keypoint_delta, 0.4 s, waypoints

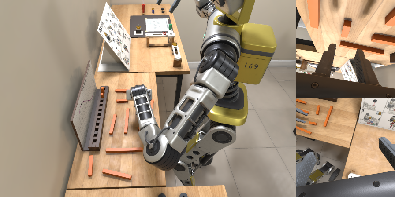R 85 392 1082, -51 82 -27, -47 -1 88, 110. L -42 702 752, -4 72 69, -100 -2 -4, 34. Base. Camera 769, 0 69 72, 100 0 0

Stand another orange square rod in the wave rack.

L504550503500499502500497504 B500500500
